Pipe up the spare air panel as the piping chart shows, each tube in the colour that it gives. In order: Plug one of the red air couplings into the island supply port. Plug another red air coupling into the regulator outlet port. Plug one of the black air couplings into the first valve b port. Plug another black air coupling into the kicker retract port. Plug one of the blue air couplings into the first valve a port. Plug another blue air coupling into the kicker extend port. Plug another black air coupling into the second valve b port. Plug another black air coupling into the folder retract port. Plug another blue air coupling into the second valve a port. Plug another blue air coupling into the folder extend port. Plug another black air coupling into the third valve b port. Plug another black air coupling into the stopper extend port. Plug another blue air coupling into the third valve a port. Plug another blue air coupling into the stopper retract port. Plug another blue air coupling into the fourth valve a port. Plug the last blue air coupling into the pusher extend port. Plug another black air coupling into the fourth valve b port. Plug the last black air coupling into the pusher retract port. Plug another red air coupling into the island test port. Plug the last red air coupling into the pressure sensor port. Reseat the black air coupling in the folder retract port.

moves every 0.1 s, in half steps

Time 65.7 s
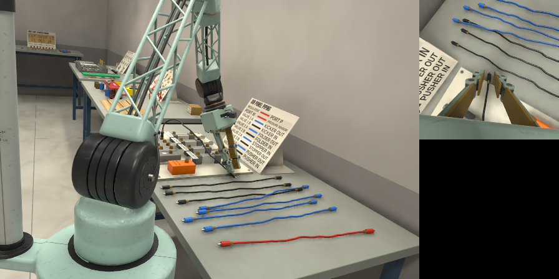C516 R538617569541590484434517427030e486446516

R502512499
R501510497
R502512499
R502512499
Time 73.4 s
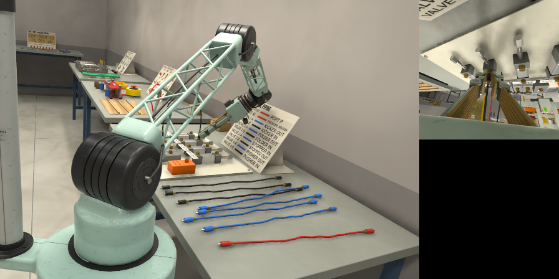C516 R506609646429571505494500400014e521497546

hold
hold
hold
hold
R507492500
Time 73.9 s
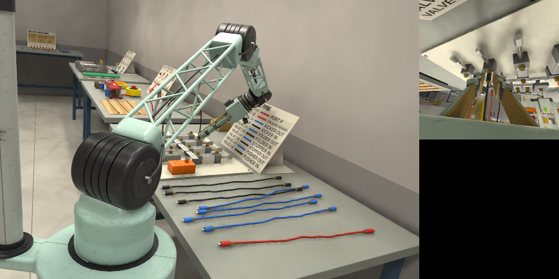C516 R506609646429570505494500400025e521497546

R521478498
R536460493
R548446485
R550446460498496501500
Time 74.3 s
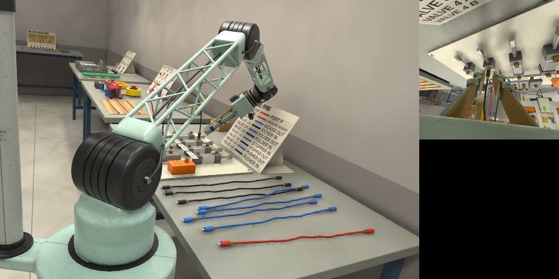C516 R513601644429571505493500400025e524494543

R543458424497490502500
R531474398495486503500
R522484385494482502500
R516492382494480502500
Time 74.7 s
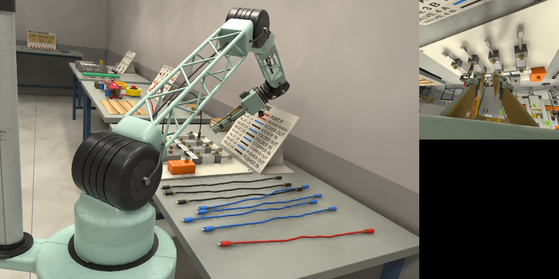C516 R521594624428570498501499400025e529483533

R512496380494478502500
R511500378493478500500
R509500379493478500500
R509498379494478499500
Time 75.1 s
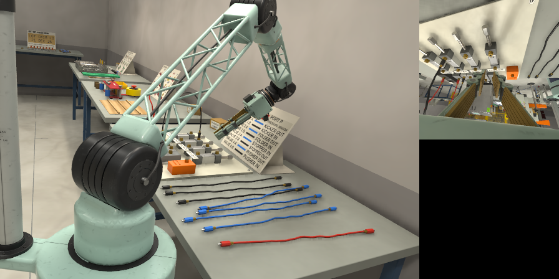C516 R523593598428569489514498401025e530471523

R509500379496476498500
R509498379496476498500
R509500379496478498500
R508498377497478499500
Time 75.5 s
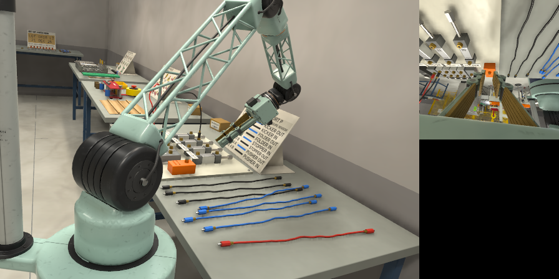C516 R525593571431570480527499404025e530461513

R510498376499478498500
R509500379498478497500
R508498377498478497500
R509500379496478498500
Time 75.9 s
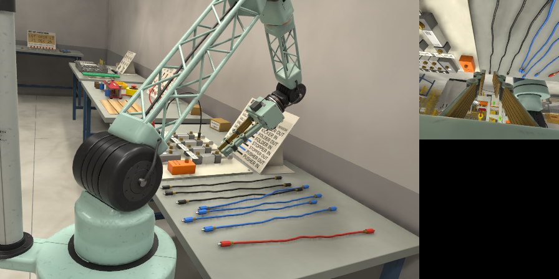C516 R527593544434571473539501408025e530451501

R508502377496478498500
R506510381496480498500
R503518381496482498500
R499536393494484499500
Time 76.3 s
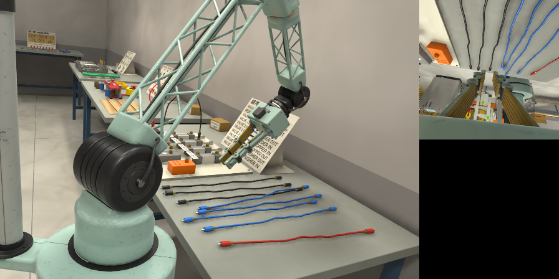C516 R528595518438571466549501413025e530444491

R490554416496486498500
R485566445496486498500
R482568469498488497500
R484564487499492498500
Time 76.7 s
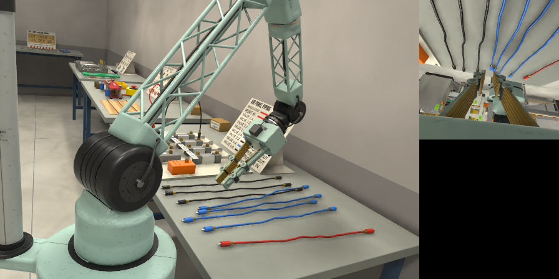C516 R526606505440570461555501417025e534448493

R487550492
R491532494
R495512496
hold
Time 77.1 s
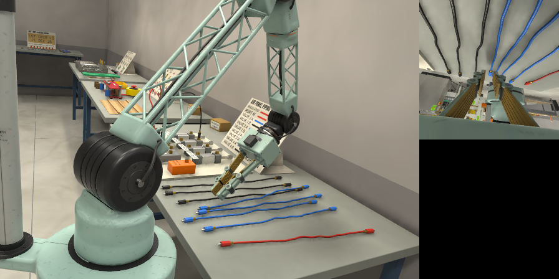C516 R523616503441570459557500418025e536452497

hold
hold
R496514498
R491526494
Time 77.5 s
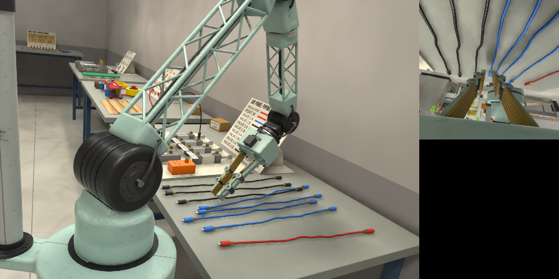C516 R523617503442571460557500418025e536452497

R491530494
R494524494
R495518496
R496512498
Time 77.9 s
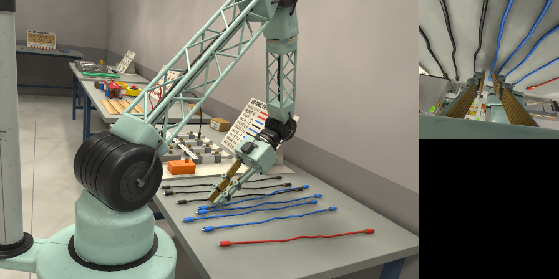C516 R522623502442570459557500418025e538456500

R490506499
R482502502
R476500504
R476500504
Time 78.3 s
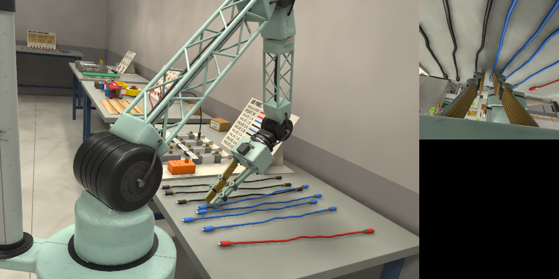C516 R518624502442571459557500418025e537455501

R475498502
R479498502
R489500502500500500500
hold
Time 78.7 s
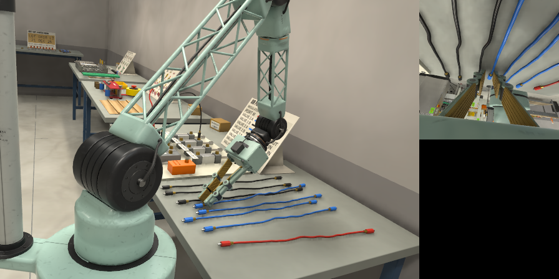C516 R514623502442571459558500418025e534454502

hold
hold
hold
R499500491500512500500
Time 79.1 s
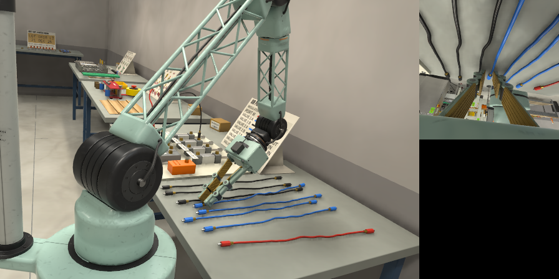C516 R514623503442571459558500418025e534455502

R495498482500522500500
R486498478500518500500
R476498482
R477500487
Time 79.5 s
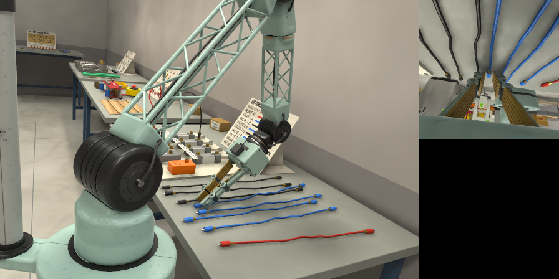C516 R511623499438571466548500412025e536452498

R482500490
R489500495
hold
hold
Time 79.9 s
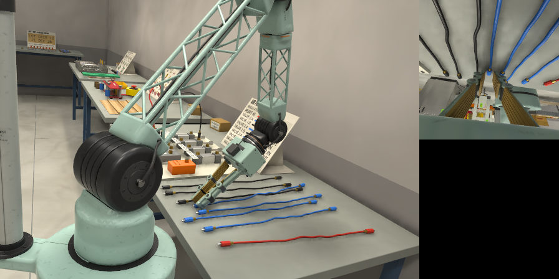C516 R508623497438571466548500412025e535452498

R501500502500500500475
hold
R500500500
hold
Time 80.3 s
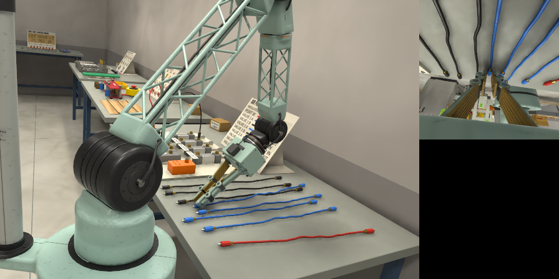C516 R508623497438571466548500412014e535452498

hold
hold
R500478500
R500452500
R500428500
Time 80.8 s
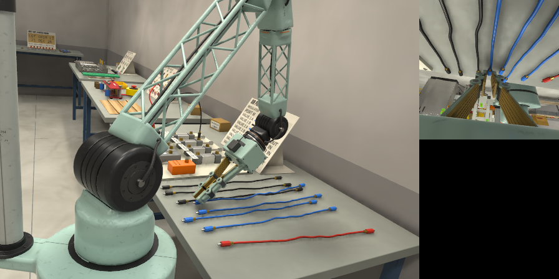C516 R509620497438571466548500412014e532448494

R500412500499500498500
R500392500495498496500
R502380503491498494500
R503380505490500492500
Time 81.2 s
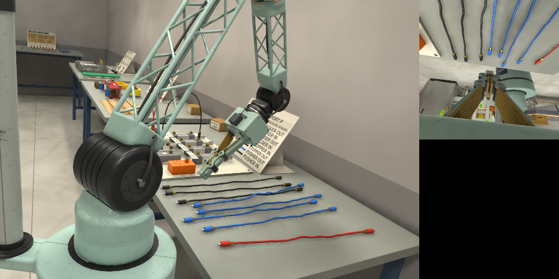C516 R509595498443574465548496412000e517432480

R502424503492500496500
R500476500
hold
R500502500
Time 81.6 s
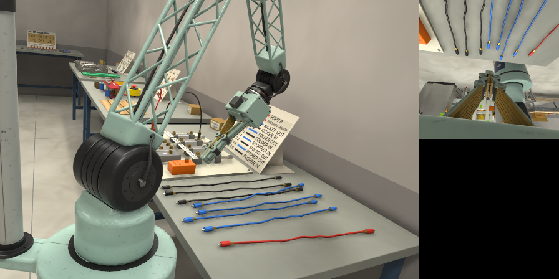C516 R509585498445575463548492413000e511427475

hold
R500506500500500500530
R500520500
R500536500501500502500
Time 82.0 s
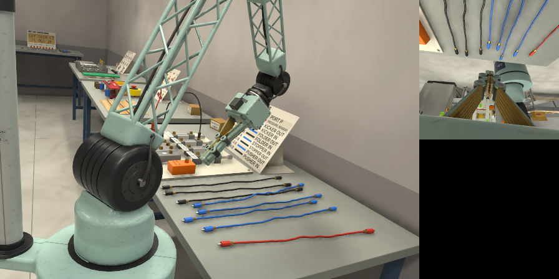C516 R509587498445575463548492413001e512428476

R501554502502500506500
R502566503504502509500
R502574503505502508500
R501572502505502508500
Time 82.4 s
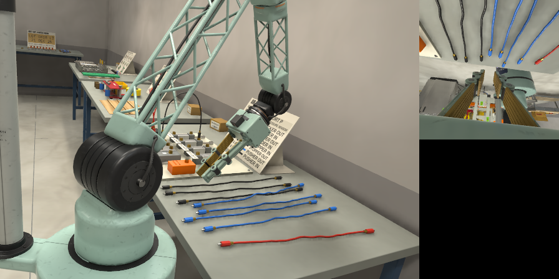C516 R510601499440571464548497412030e523438486

R501564502505502504500
R501554502
R498542501503500498500
R501530502
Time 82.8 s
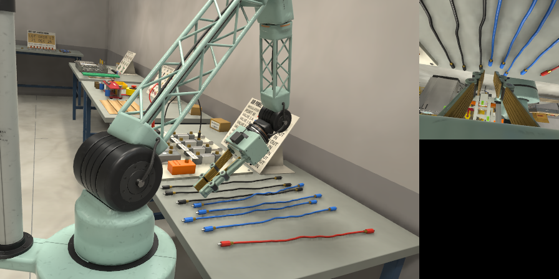C516 R509613499437570466547499412030e532447493

R500514500
R500502500
hold
hold
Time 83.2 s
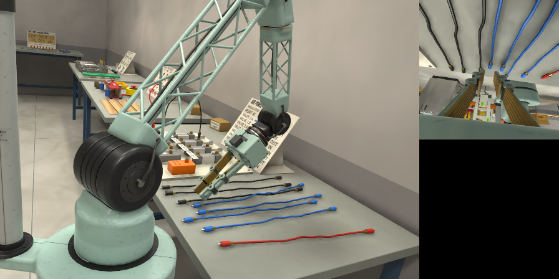C516 R510616499437570466547500412030e532447494

R500502500
R500506500
R499510498
R496510498502502499500
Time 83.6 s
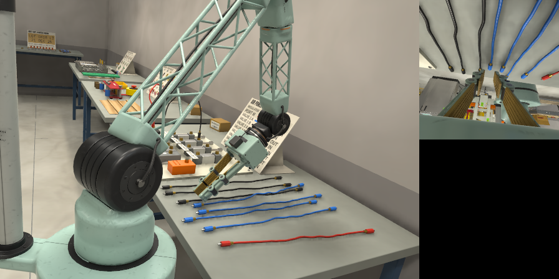C516 R509617499438571466547500412030e532448494

R496510498
R498510497
R499512498
R496510498
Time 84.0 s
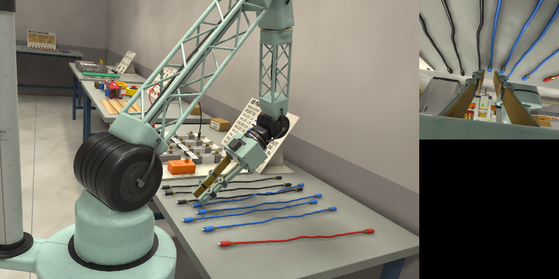C516 R509619498438571467547500412030e533449495

R496510498
R496510498
R497510499
R497512499
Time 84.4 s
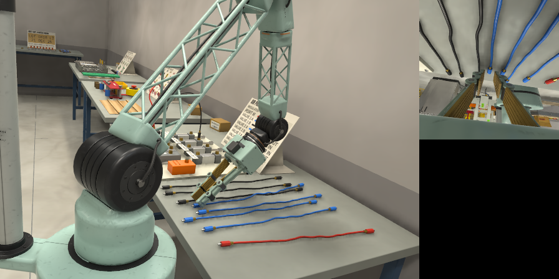C516 R508621498438571467547500412030e534450496

R499512498
R499508498
hold
hold
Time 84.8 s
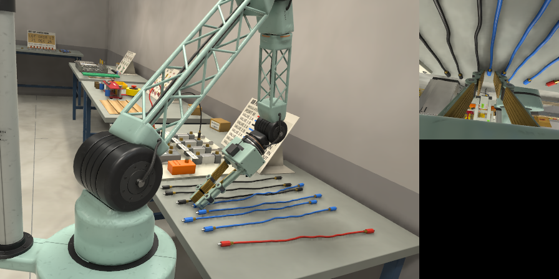C516 R508623498438571467547500412030e535451497

R500498500499500498470
hold
hold
hold
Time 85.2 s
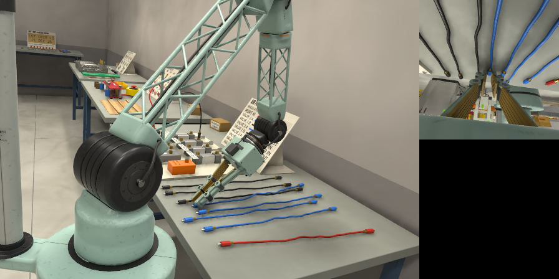C516 R508623498438571467547500412014e535451497

hold
hold
R500480500
R500454500
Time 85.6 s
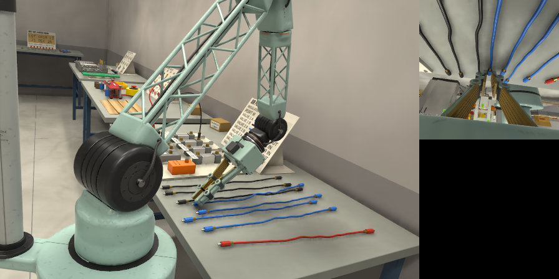C516 R508620498438571467547500412014e534450496

R500428500501500497500
R499410503499498498500
R503392505495498496500
R510382508494500494500
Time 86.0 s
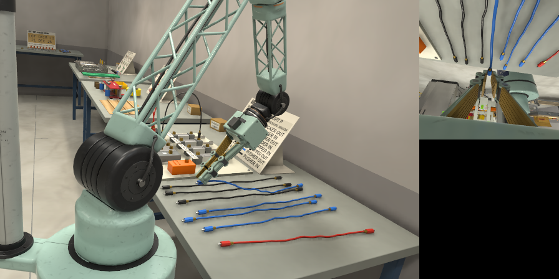C516 R509599499442575467547497412014e521435484

R515378512495500492500
R522376515494500487500
R526378518495502484500
R530380521496502483500
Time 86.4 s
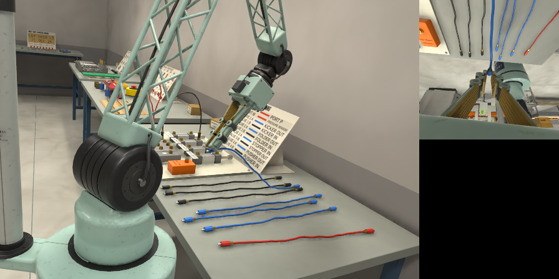C516 R514571502452581467544490411014e503421466

R533382524497502481500
R534382526499502477500
R534382526500502474500
R534382526501500473500
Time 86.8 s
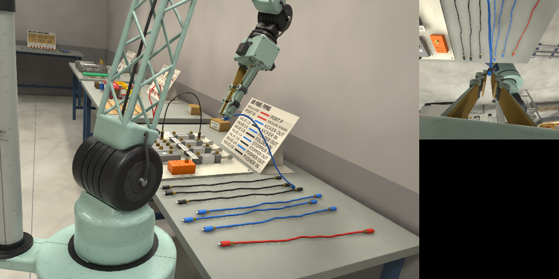C516 R521545508468590469540483410014e488413452

R530382528503504472500
R526382533505512471500
R516388547512526471500
R503400563520538475500
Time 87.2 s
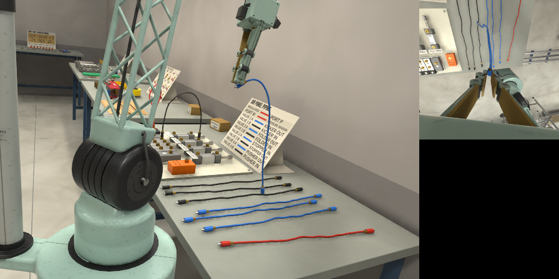C516 R526519516486597478523482404014e477409440

R481422580524546482500
R460446596526550488500
R443472602523548492500
R432492604523546495500
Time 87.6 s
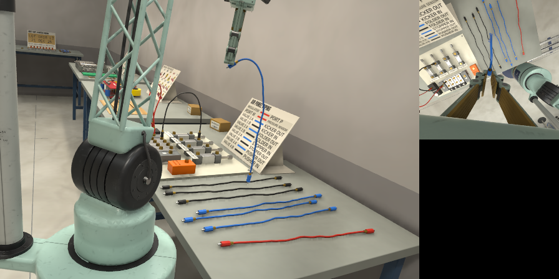C516 R518509534491600495490494401014e471408434

R428512602525538498500
R427526600527530497500
R429540597527522494500
R431554591524512494500
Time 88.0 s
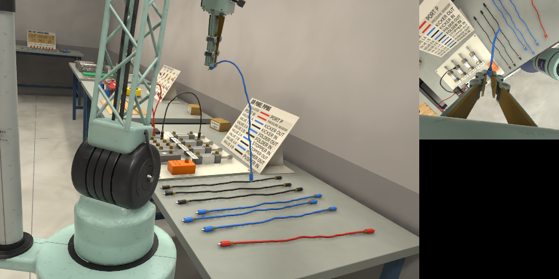C516 R501516558499599512466511407013e468408436

R437572582519506492500
R443586573515502490500
R445596565511496488500
R446602560506492484500
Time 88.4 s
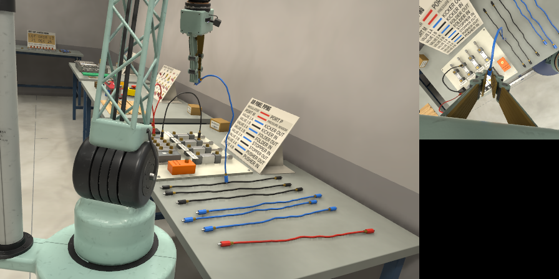C516 R488535573509598519468520408013e465410446

R443602559501488480500
R439600559499484477500
R431598559497480473500
R427596560496476472500
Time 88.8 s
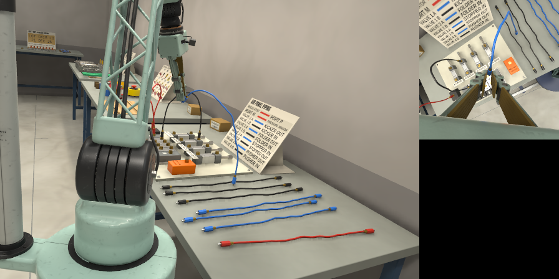C516 R475556586525595517483521404013e459415467

R424592562495472467500
R421590562493470464500
R419590563494466461500
R422588563493464459500
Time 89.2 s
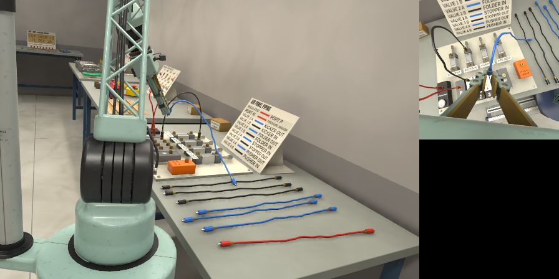C516 R458575600546587518511515402014e443427491

R422586568494464461500
R427582572496464464500
R440572573497466471500
R452560570499470477500
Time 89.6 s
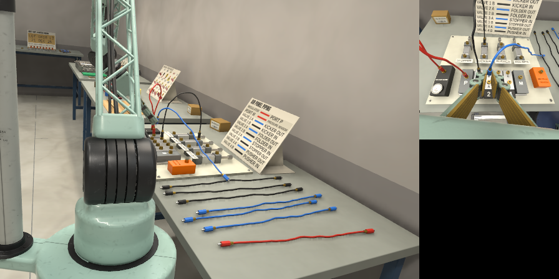C516 R445590613560576525534504406014e424444512

R467558555499478484500
R479558538501486490500
R490550518
R495540503
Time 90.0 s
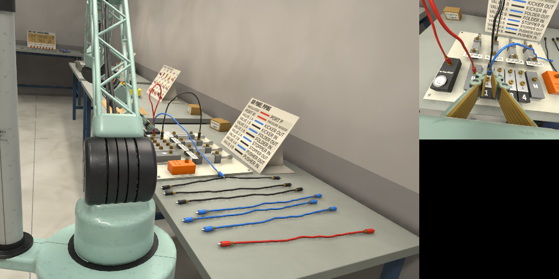C516 R440602622564570531543500410014e416455522

R497522499
hold
R500502500
hold
